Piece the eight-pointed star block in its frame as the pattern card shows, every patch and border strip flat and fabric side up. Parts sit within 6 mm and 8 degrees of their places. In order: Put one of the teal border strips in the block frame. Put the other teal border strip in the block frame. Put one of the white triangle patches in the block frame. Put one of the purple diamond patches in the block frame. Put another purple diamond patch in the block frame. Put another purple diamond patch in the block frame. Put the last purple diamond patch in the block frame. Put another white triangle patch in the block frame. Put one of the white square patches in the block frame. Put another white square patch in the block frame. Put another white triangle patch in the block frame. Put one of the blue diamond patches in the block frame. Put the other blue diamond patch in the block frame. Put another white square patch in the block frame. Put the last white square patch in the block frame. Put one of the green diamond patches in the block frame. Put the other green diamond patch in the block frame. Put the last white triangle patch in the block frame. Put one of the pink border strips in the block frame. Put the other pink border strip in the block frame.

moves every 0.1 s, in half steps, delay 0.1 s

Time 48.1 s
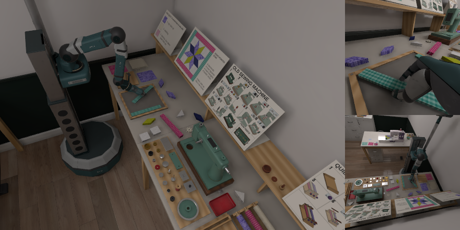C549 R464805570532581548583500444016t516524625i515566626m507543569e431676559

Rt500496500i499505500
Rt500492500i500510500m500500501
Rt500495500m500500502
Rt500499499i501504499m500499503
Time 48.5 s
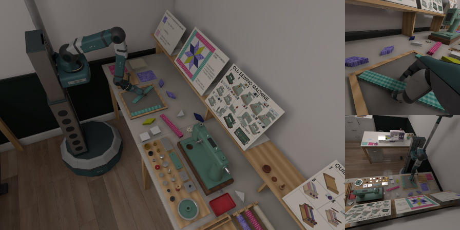C549 R464805570532581548583500444025t515518625i515574626m507543569e431676559

Ri500500499m500500504
Rt500501500
hold
hold
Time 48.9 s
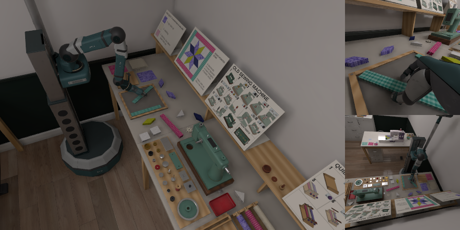C549 R464805570532581548583500444026t515518624i515575625m507543574e431676559

hold
R498498495502502504500
R493498488501506508500
R489494481505508515500m500500501
R485494476505512522500
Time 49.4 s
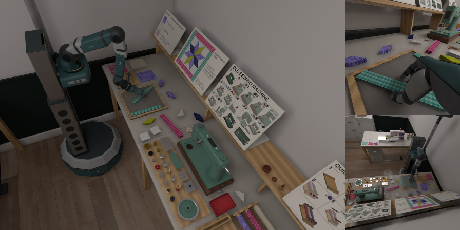C549 R463804567530582549581506441026t515518625i515575625m507543574e430674557

R483492472506514524500
R482494469504514524500
R479494463500508524500
R475496459493500523500
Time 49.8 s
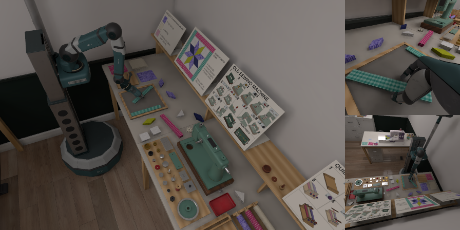C549 R459803561520585549573521434026t515518625i515575625m507543574e427666553

R473498459489494520500
R475500463488492518500
R483502471491492515500
R488502477493494510500
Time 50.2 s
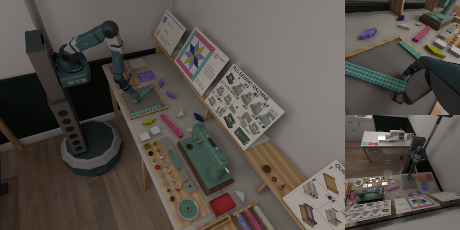C549 R453803554506590543573525436026t515518625i515575625m507543574e424662548

R489500490
R487500501498498501500
R486500508500496500500
R481500513
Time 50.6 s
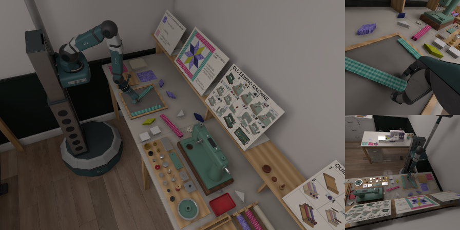C549 R451804553504591542574526438026t515518625i515575625m507543574e423661547

R478498514500496500500
R476500515500496500500
R477502517500496500500
R476502519500496500500
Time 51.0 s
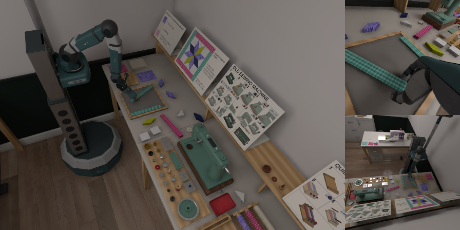C549 R446804556503591542576526440026t515518625i515575625m507543574e424662549

R478500520500494500500
R480500520500494500500
R480500520500494500500
R482500519500494500500
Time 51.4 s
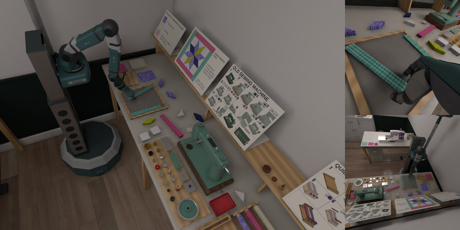C549 R441804560501591542578525443026t515518625i515575625m507543574e424662552

R481500521500494500500
R481500521501494502500
R482498523500492500500
R482498523500492500500
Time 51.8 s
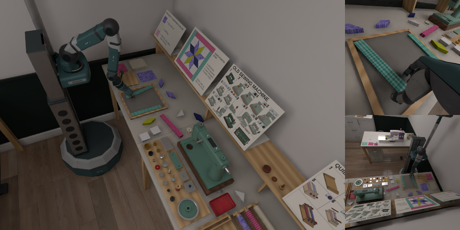C549 R438803564499591542581526447026t515518625i515575625m507543574e424662555

R482500523500492500500
R485502524500492500500
R486502524500492500500
R487500521500494500500
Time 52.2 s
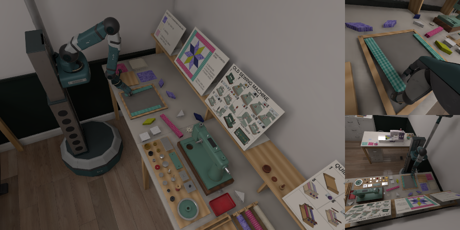C549 R434804569496591542584526452026t515518625i515575625m507543574e424663559

R489500516500494500500
R492500512
hold
hold
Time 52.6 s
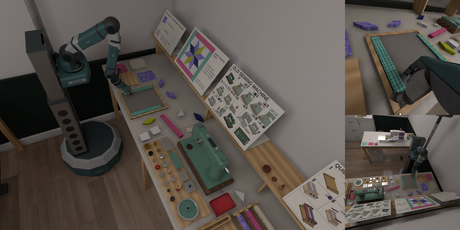C549 R433804571495591542585526454026t515518625i515575625m507543574e424663562

hold
R499500503500498500500
R500500504
R502498505
R507498506
